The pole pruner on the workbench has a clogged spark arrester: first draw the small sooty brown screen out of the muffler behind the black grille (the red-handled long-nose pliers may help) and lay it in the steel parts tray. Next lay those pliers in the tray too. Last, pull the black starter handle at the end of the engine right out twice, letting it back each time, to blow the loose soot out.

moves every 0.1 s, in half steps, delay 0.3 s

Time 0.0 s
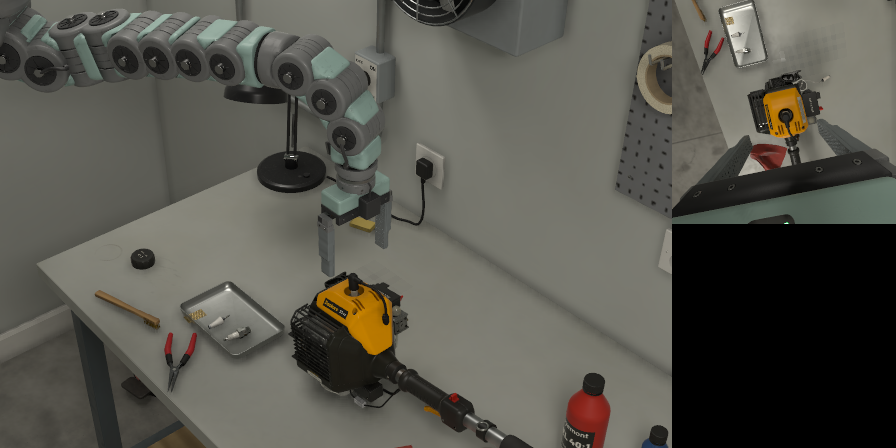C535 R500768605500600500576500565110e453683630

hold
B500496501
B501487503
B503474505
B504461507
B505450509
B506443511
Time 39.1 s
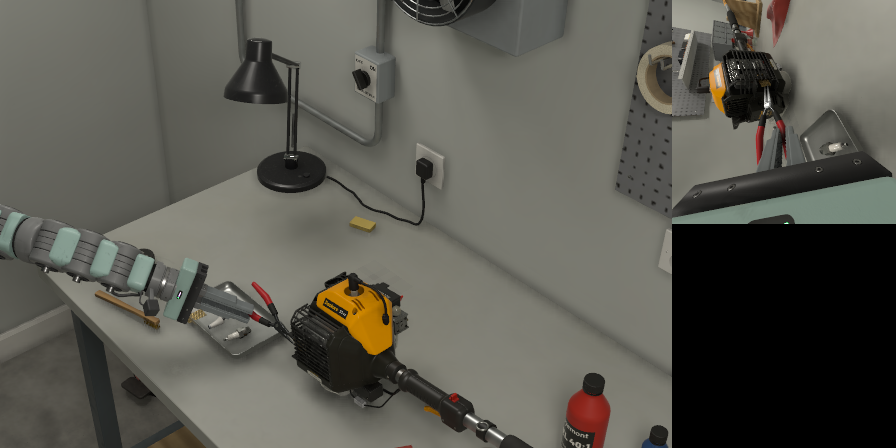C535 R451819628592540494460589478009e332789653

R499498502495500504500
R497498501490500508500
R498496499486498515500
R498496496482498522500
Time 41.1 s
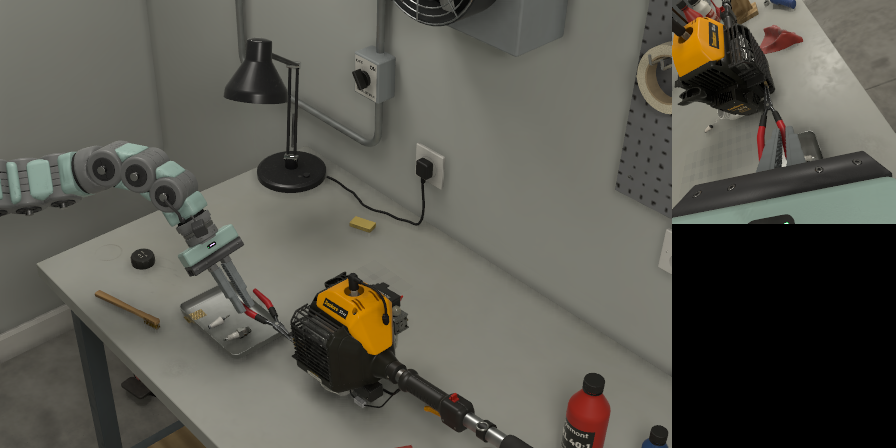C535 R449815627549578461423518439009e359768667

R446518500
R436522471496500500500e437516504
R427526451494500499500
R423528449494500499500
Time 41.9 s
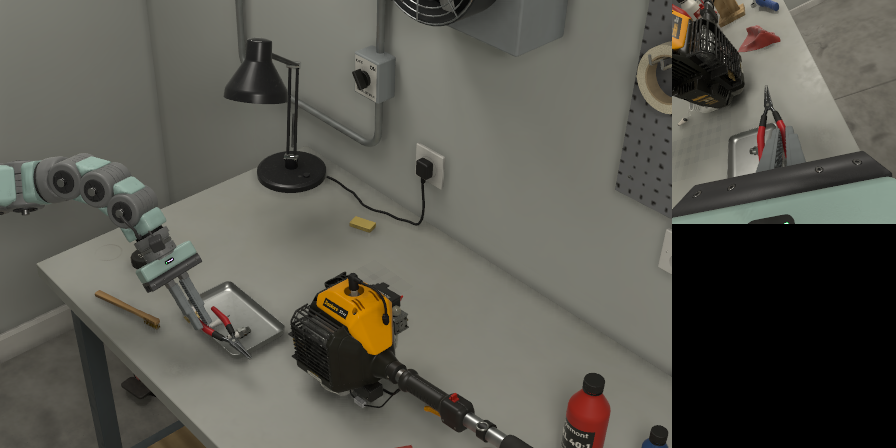C535 R427823621549576458423515438009e341773669

R487538490e486516492
R493540496e491516492
R497540501e494516494
R499534502500500500515
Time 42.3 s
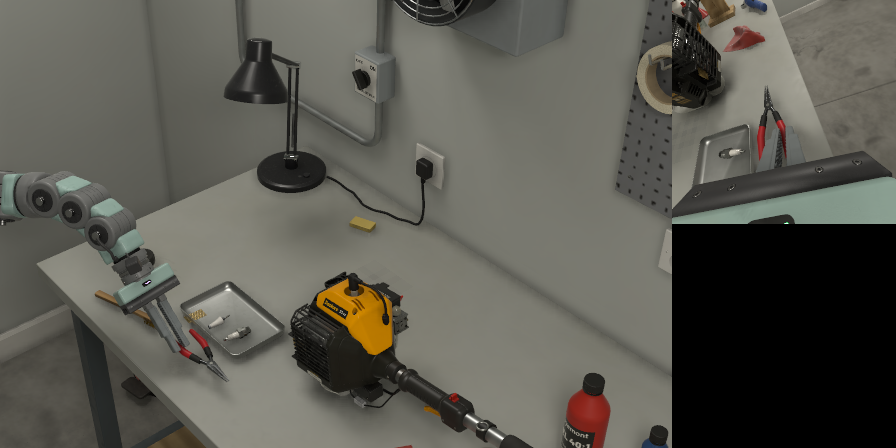C535 R418831614549575456423514438009e331778666

R500520500500500500513
hold
hold
hold
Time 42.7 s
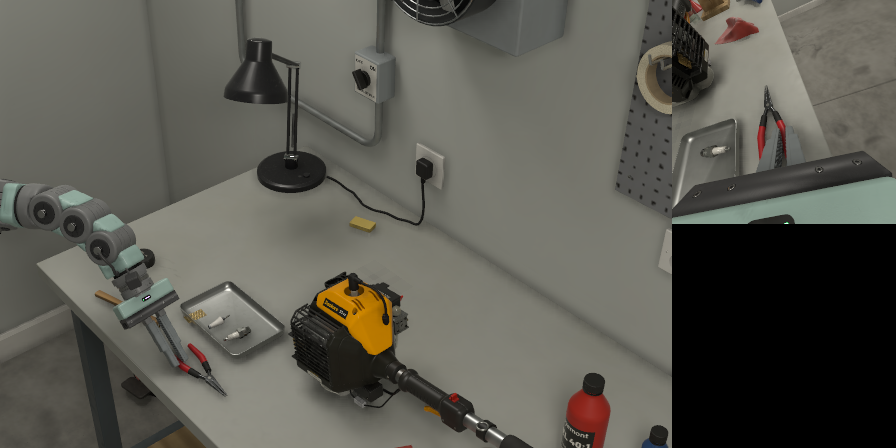C535 R418838614549575455423513438009e329781665

hold
hold
hold
R503476499
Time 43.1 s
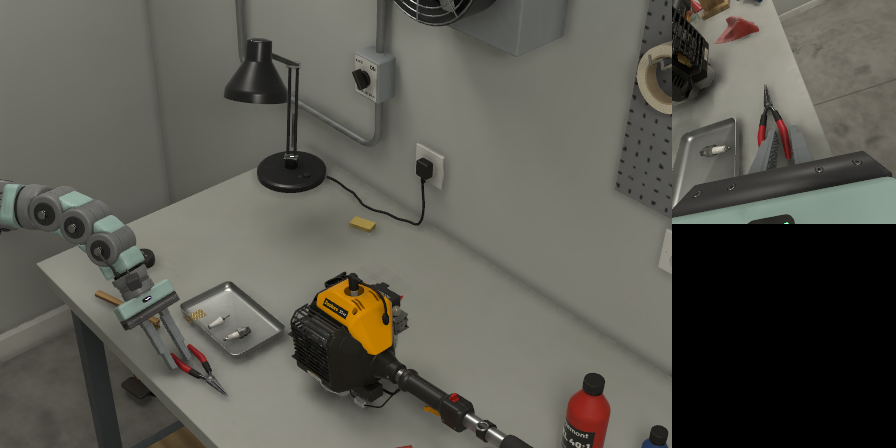C535 R418839614549575456423513438022e329782665

R507454500500500500487
R531452503496500500500
R559462503491500499500
R584468504488500500500
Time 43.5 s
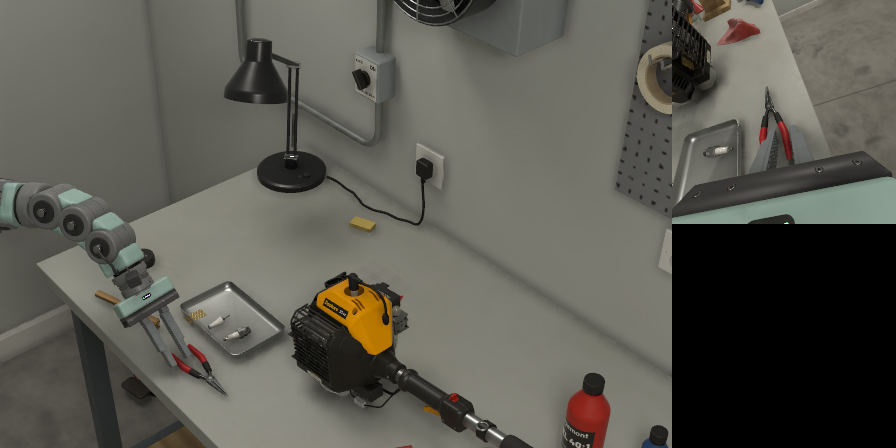C535 R418835614549575456423513437022e329781665

R594474503488500500500
R599478506488498500500
R599478506488498500500
R601476507488498500500
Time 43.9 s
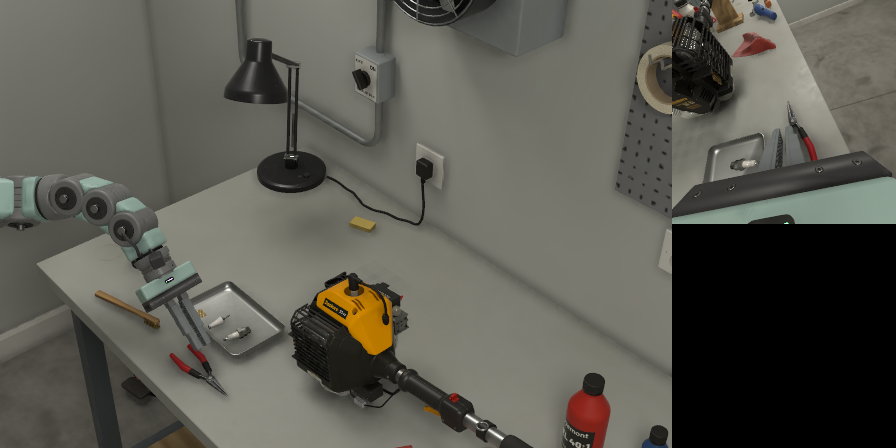C535 R432828615549572451423509437008e339779665

R598476504488498500500
R586474496491498499500
R572474490496496500500
R550478483
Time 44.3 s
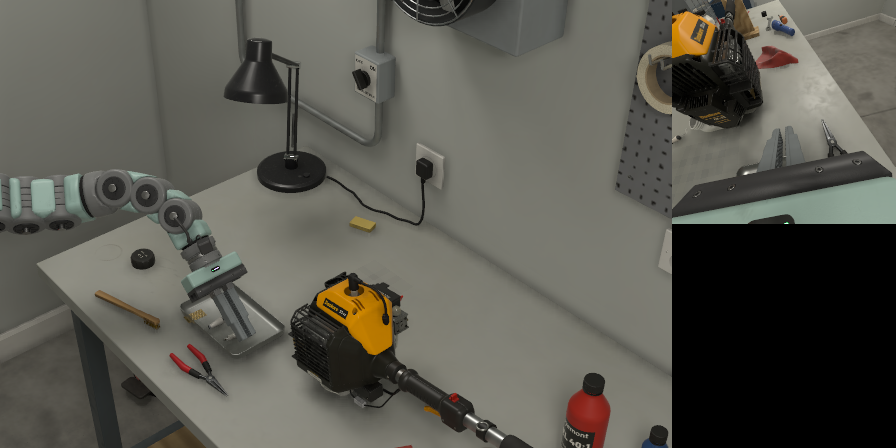C535 R453823616549567444423502436008e359778662

R534480479500498500500
R514490488
hold
hold
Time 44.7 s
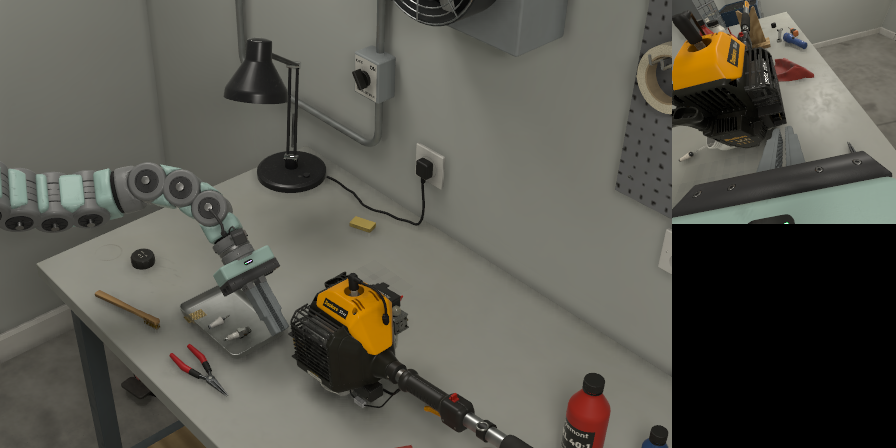C535 R467817613550564441424500435008e374773657

hold
R508512491
R515522483501500498500
R517518480
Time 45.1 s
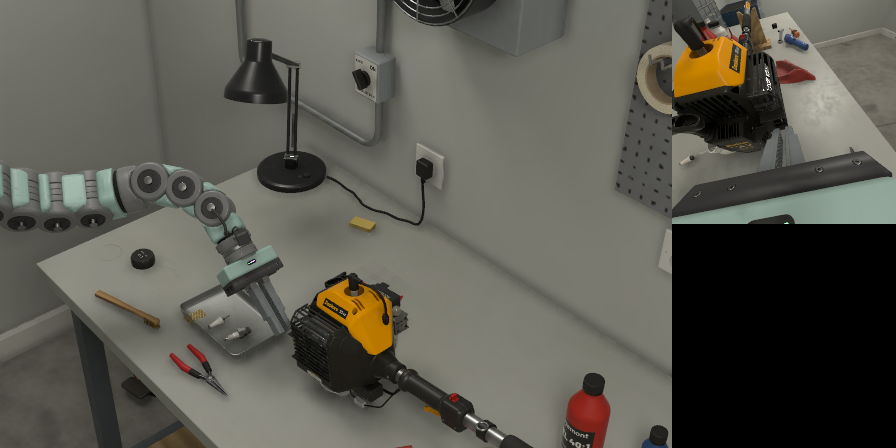C535 R468816612550564442424500435008e376772656

R514512488503500499500
R513506487
R510506487
R506506494
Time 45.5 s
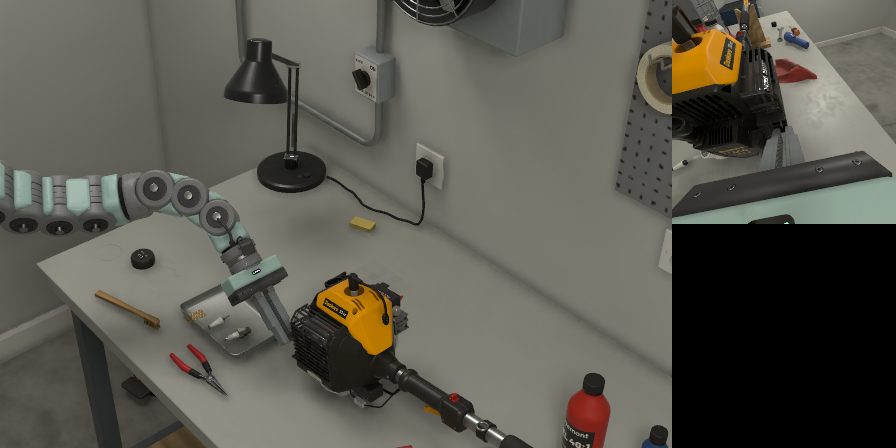C535 R471820609550564442424500435008e378773653

R501504498
hold
R498502499500500500492
hold
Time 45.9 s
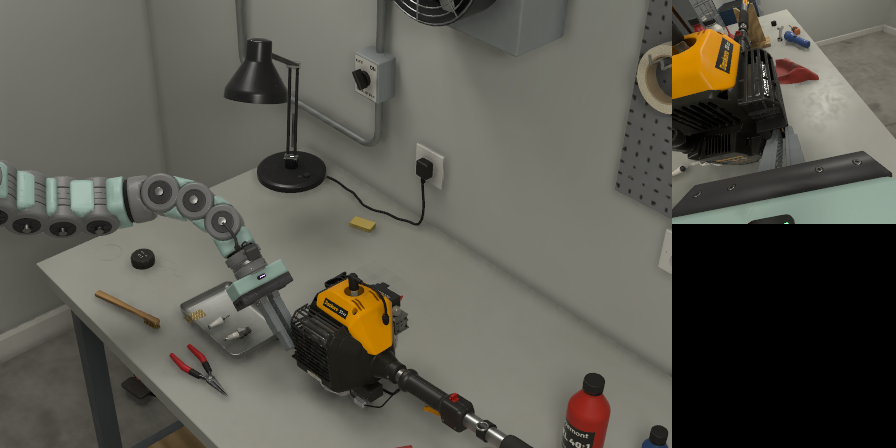C535 R473821607550564442424501435008e380772651

hold
hold
hold
hold
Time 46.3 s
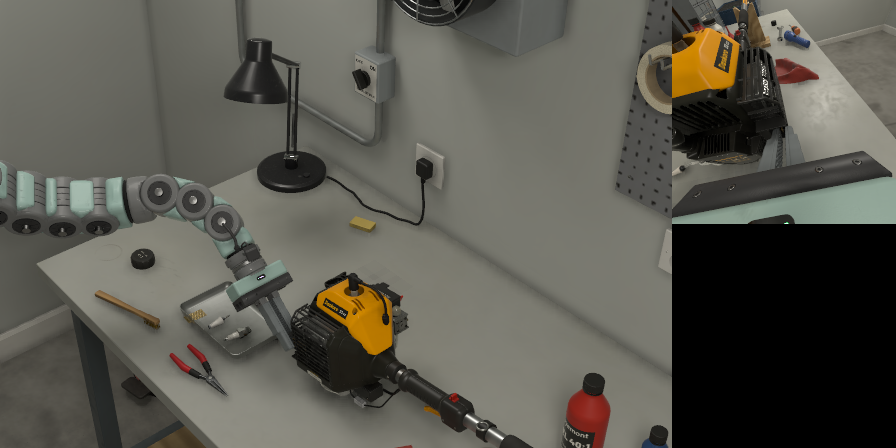C535 R473821607550564442424501435008e380773651

hold
hold
R492502505
R487504511
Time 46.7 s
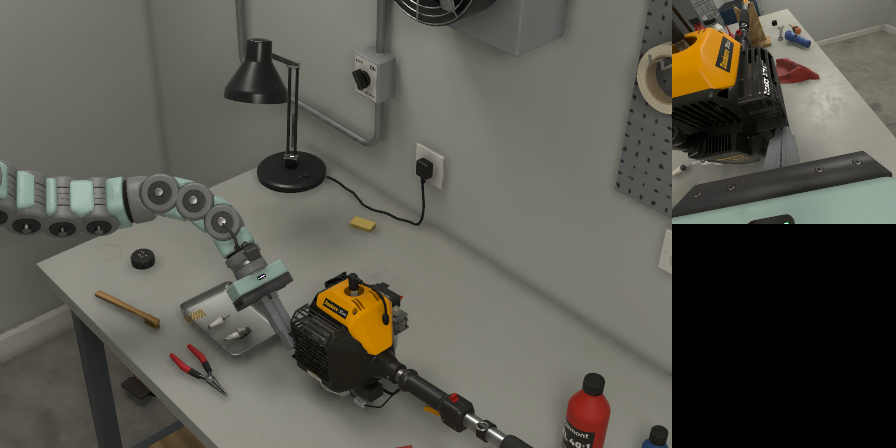C535 R473821607550564442424501435000e380773651

R482506517
R480506521
R473510528
R470512538
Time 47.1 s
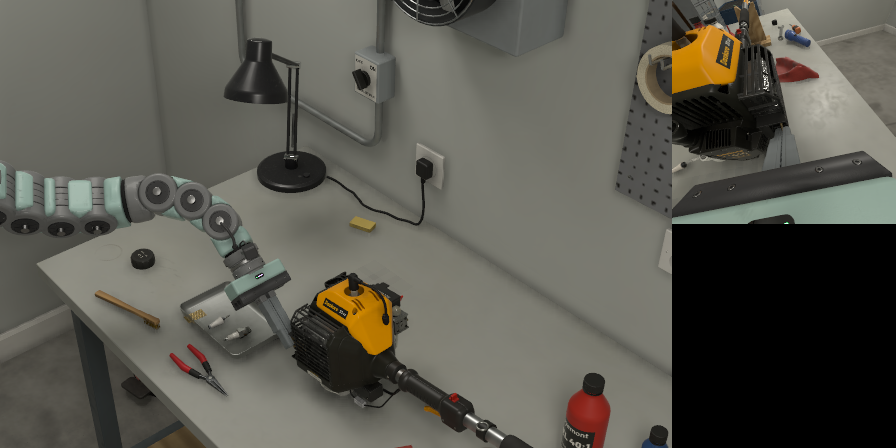C535 R471822609550564442424501435000e379773652

R469512551505500499500
R468512560514498499500
R467514574523498500500
R468512584529498499500e463482538
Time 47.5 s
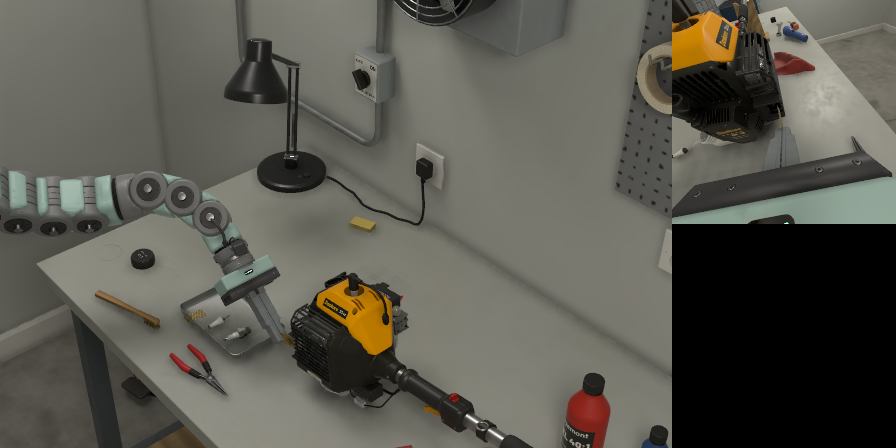C535 R466824615550565443424501435000e374775656

R471508590533496499500e460476539
R469510586533496499500e463478534
R475506572527498498500
R482502552520498498500
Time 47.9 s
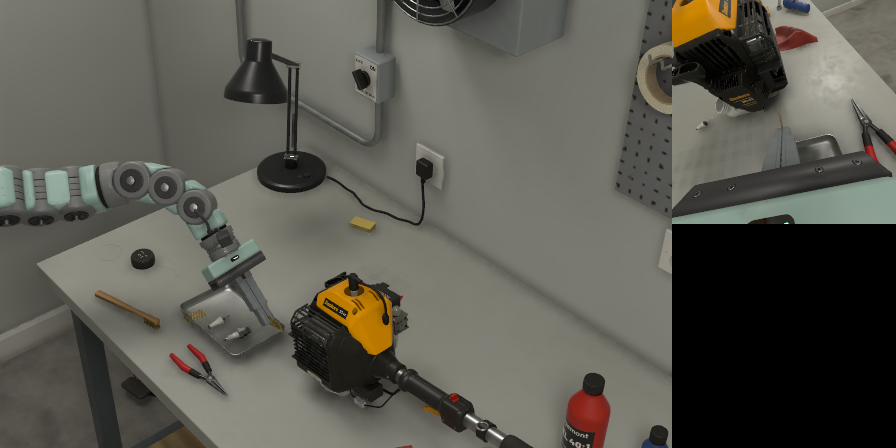C535 R460826629552572454425512435000e366774663

R490504529511498502500
hold
hold
R498502499
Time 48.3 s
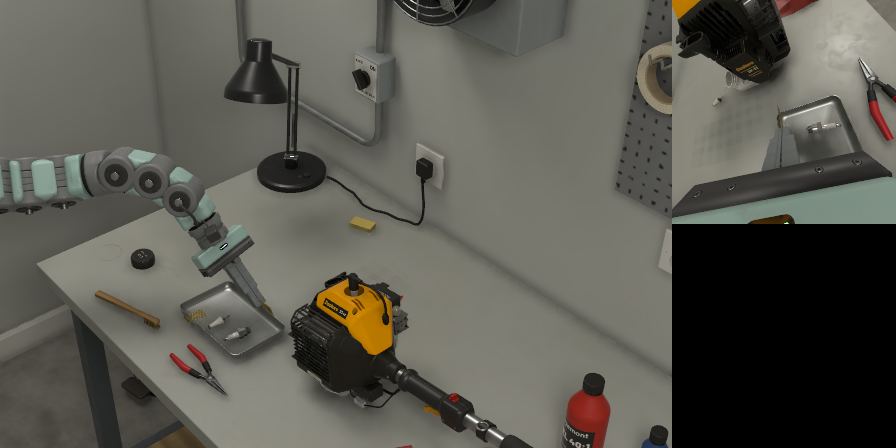C535 R454827645554580472427526437000e359770669

hold
hold
R498520499508498507500
R497538498515494514500
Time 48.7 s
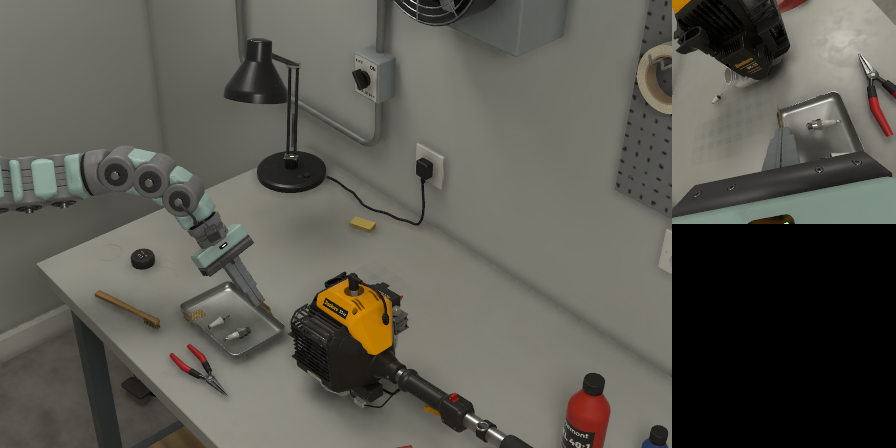C535 R454828646553580472427526437000e359770669

R498538496516494512500
R498530499511496509500
R497524501
R501518498502500501514
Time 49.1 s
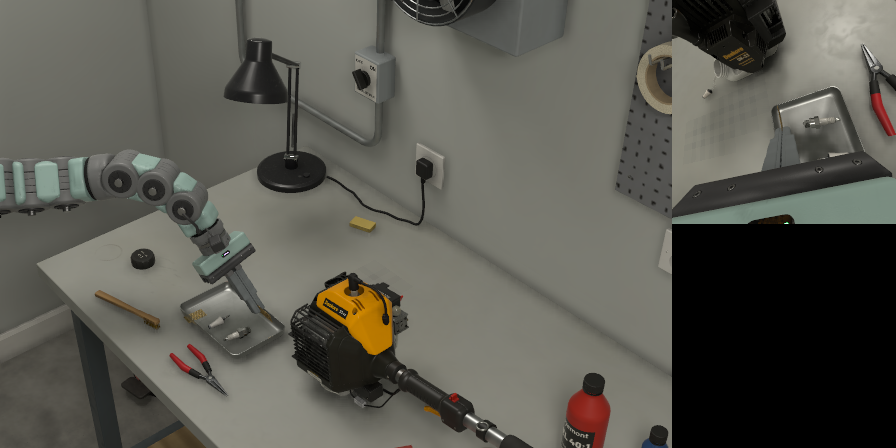C535 R453832645549584477427526437000e361770667

R500512500502500501512
hold
hold
R497500501
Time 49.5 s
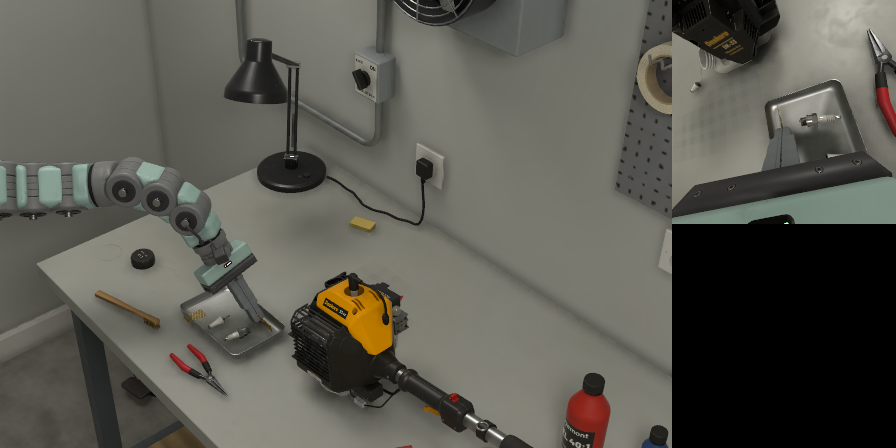C535 R453838645546587482427526437000e363771664

hold
hold
hold
R496488502
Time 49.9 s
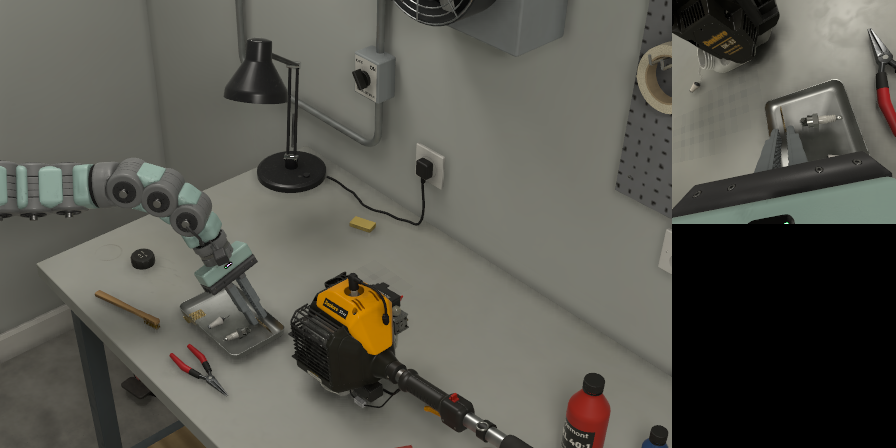C535 R453838645546587482427526437012e364771663

R491478504
R490472505
R491470504
R492460505
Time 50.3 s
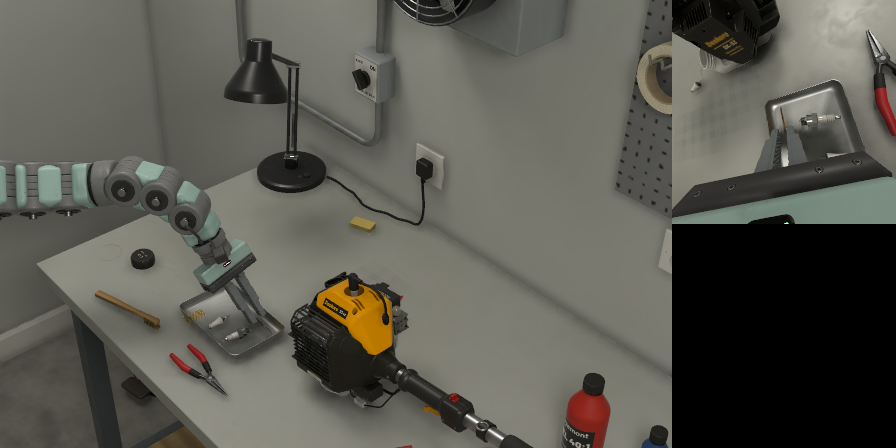C535 R452836645546587482427526437012e363771664

R488454500498500499512
R475458483493502500500
R455474463486504503500
R441492443480504502500
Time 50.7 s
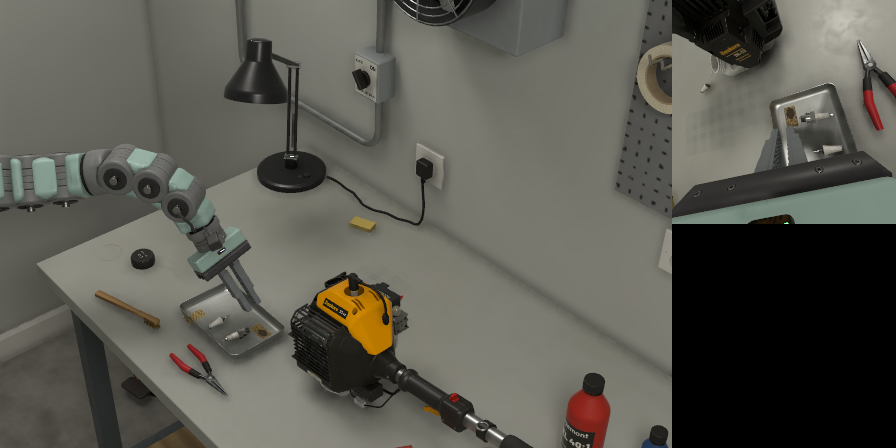C535 R450828646546587483427526437012e361767667

R428508430475504503500e443522510
R419514425474506505500
R420516428474506505500
R425512427475506503500
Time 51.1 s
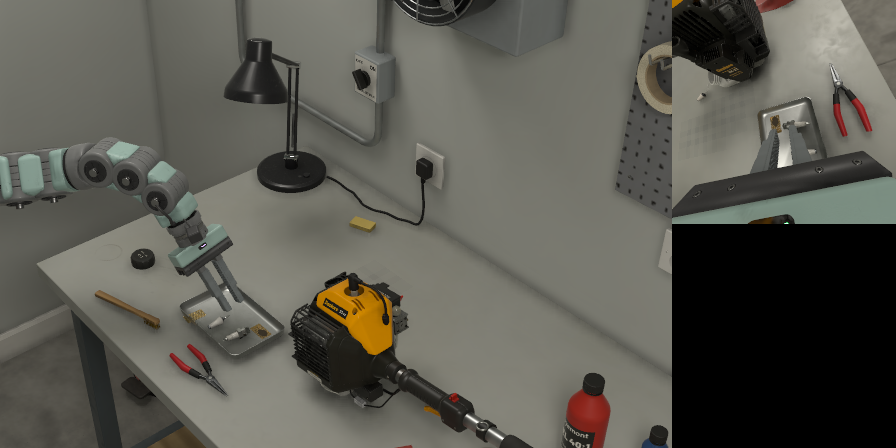C535 R440824638546585473426520436023e354767670

R429512431475506503500
R445508448480504502500
R462504466486504501500e469514497
R482502480
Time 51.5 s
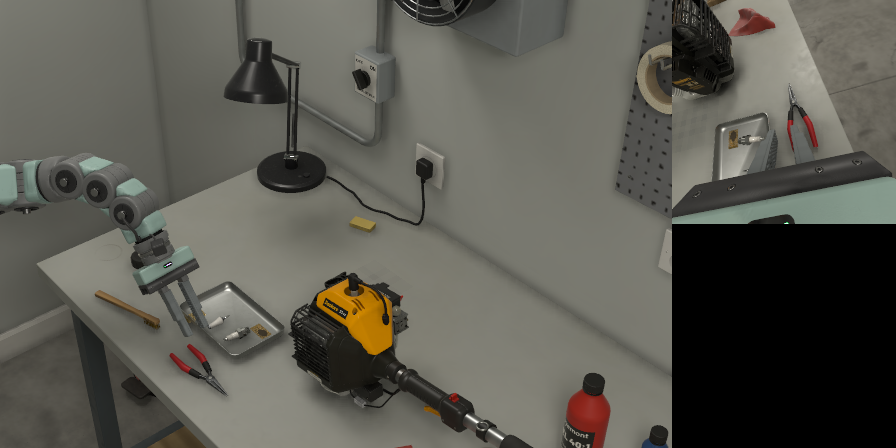C535 R425827624542581459423508436024e341773670

hold
hold
hold
R504520493499502502500
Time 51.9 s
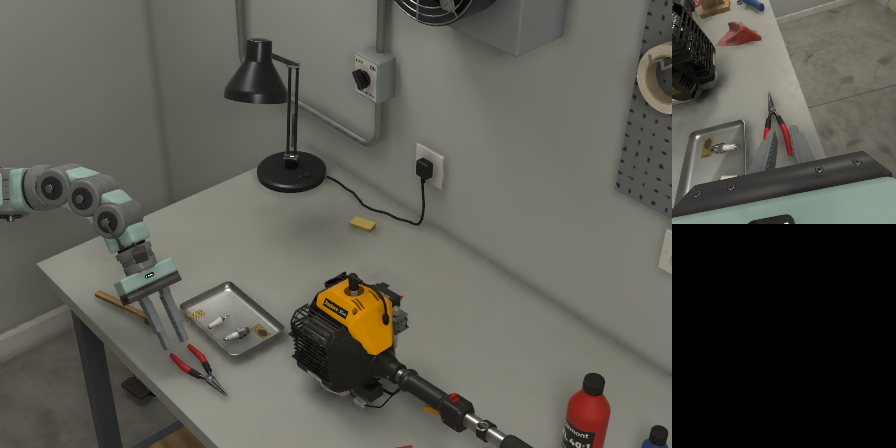C535 R416828616541577450422501437024e333777668

R507538488
R507540488499502502500
R502536492
R502530497
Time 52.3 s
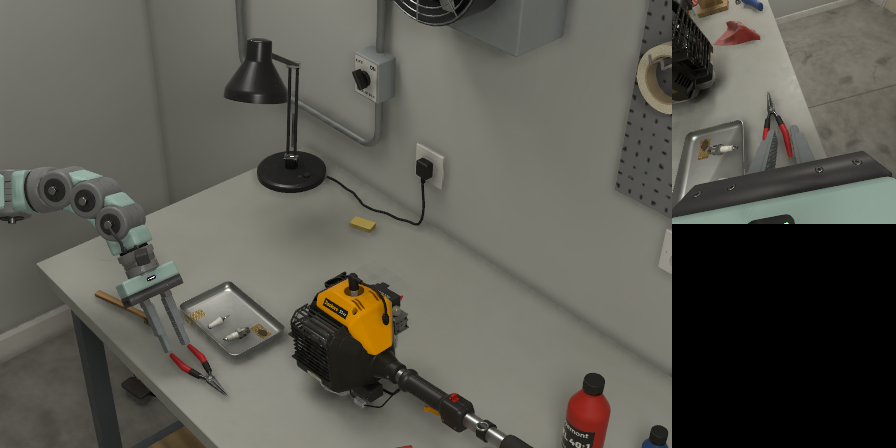C535 R417831615540576449421500438024e334778668

R499524497
R501514503
hold
hold
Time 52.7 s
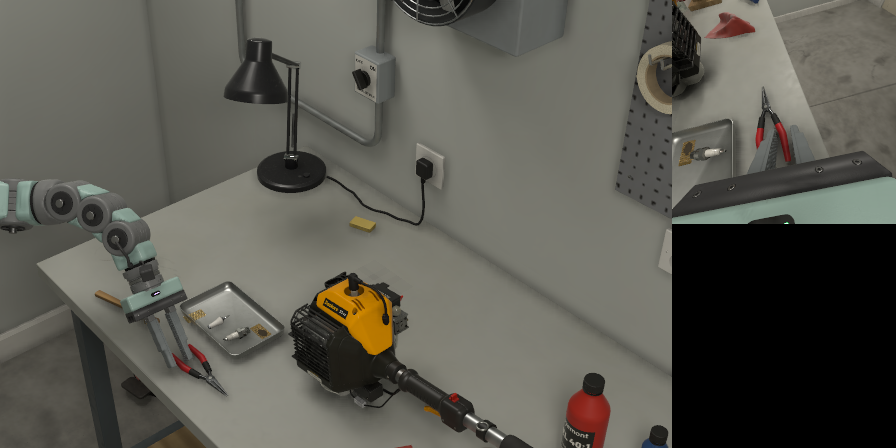C535 R418838613539577449421499439024e336782665

R500500500500500500476
hold
hold
hold
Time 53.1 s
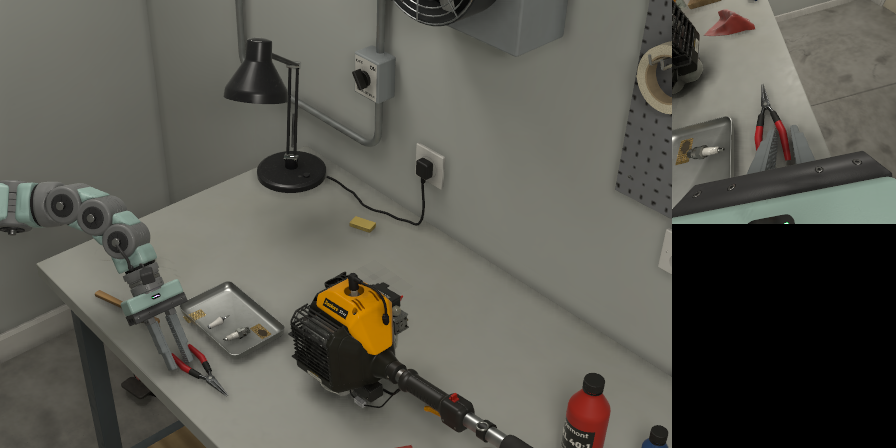C535 R418839614539577449421499439024e335782665

hold
hold
hold
hold
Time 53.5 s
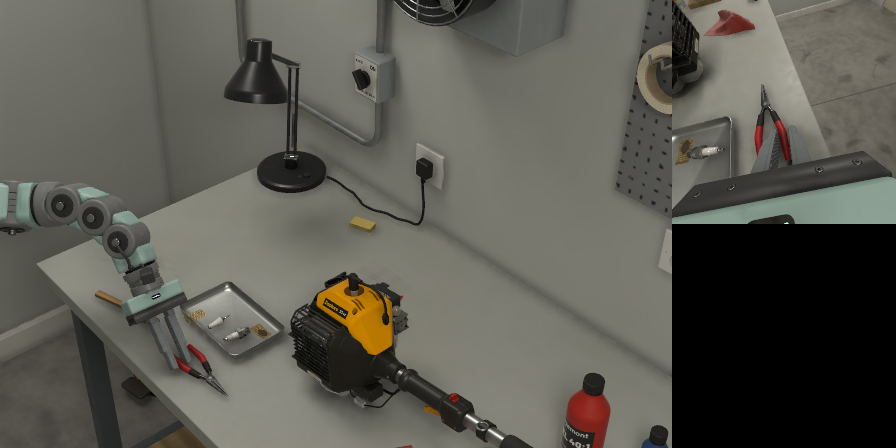C535 R418839614539577449421499439014e335782665

hold
hold
R500476500
R502452501
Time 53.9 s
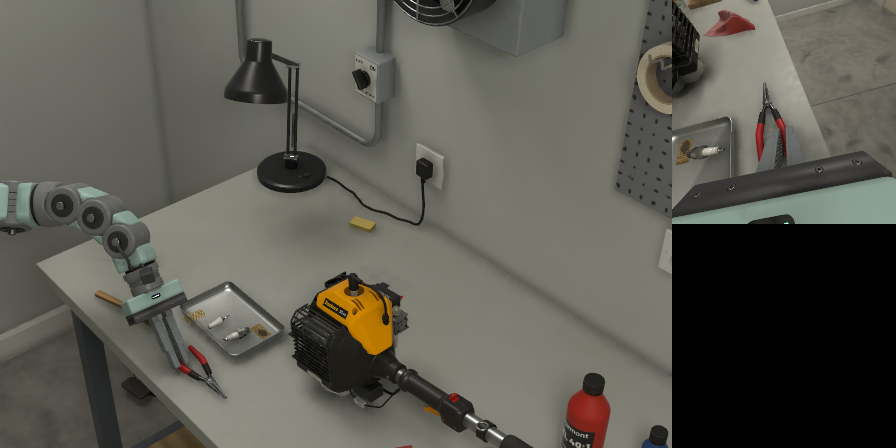C535 R418839613539577449421499439009e335782665

R506438509
R511442521
R518464548e514476532
R526484569500498500500
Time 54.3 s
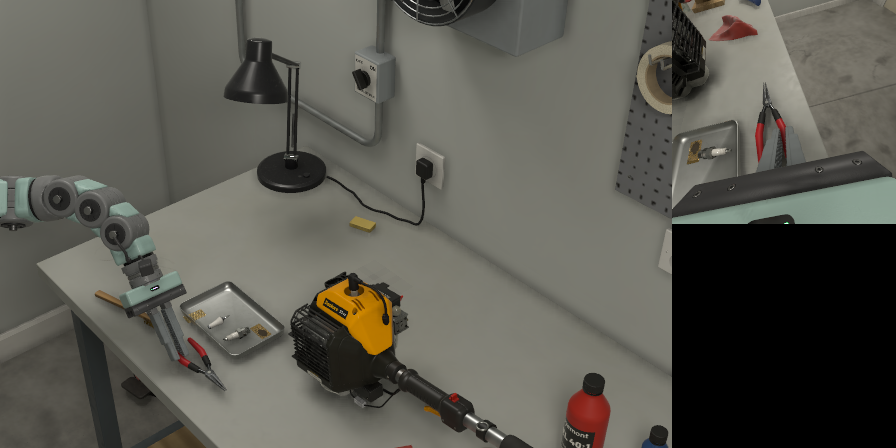C535 R418833614539577449421500438009e336780666

R530496581
R531496580
R530498581500498500500
R532498582501496498500
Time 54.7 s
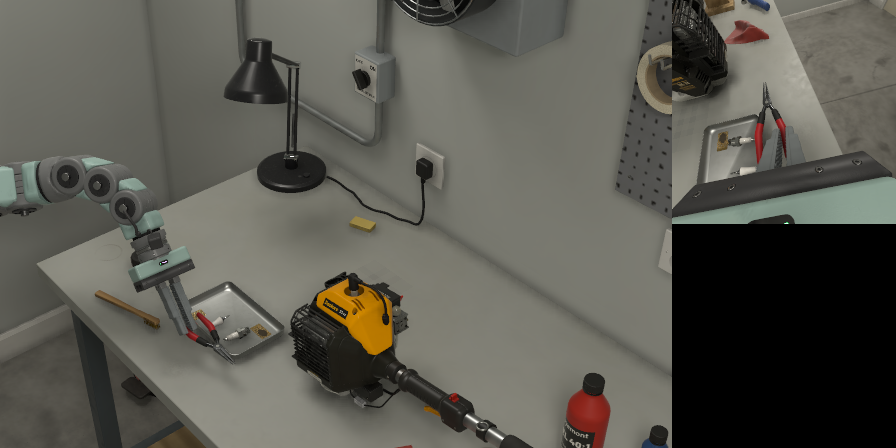C535 R422826625539577449421499438009e339776671

R533498581
R528504578
R524514564503498499500
R517530545
